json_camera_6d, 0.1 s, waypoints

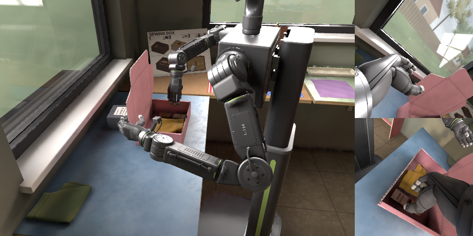R 8 -86 1372, 9 74 66, -21 66 -72, 41, tips 13 13 105, 17 66 105, 3 66 105, -11 66 102, -23 68 92. L -163 -1 1015, -10 -52 85, 100 -6 8, 42, tips 13 -12 104, 18 -67 106, 4 -67 105, -11 -67 102, -23 -69 92. Base. Camera 753, -1 -85 -52
{"right": {"position": [0.008, -0.086, 1.372], "rotation": [0.973, 0.077, -0.215, -0.211, 0.663, -0.718], "gripper": 0.041, "thumb": [0.013, 0.013, 0.105], "index": [0.017, 0.066, 0.105], "middle": [0.003, 0.066, 0.105], "ring": [-0.011, 0.066, 0.102], "little": [-0.023, 0.068, 0.092]}, "left": {"position": [-0.163, -0.001, 1.015], "rotation": [-0.013, -0.854, -0.520, 0.995, -0.061, 0.075], "gripper": 0.042, "thumb": [0.013, -0.012, 0.104], "index": [0.018, -0.067, 0.106], "middle": [0.004, -0.067, 0.105], "ring": [-0.011, -0.067, 0.102], "little": [-0.023, -0.069, 0.092]}, "base": [0.000, 0.000, 0.000]}

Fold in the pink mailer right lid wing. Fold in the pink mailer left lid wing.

{"right": {"position": [0.007, -0.113, 1.375], "rotation": [0.945, 0.066, -0.319, -0.295, 0.590, -0.752], "gripper": 0.041, "thumb": [0.013, 0.013, 0.105], "index": [0.017, 0.066, 0.105], "middle": [0.003, 0.066, 0.105], "ring": [-0.011, 0.066, 0.102], "little": [-0.023, 0.068, 0.092]}, "left": {"position": [-0.163, -0.001, 1.015], "rotation": [-0.013, -0.855, -0.519, 0.995, -0.061, 0.076], "gripper": 0.042, "thumb": [0.013, -0.012, 0.104], "index": [0.018, -0.068, 0.105], "middle": [0.004, -0.067, 0.105], "ring": [-0.011, -0.067, 0.102], "little": [-0.023, -0.069, 0.092]}, "base": [0.000, 0.000, 0.000]}
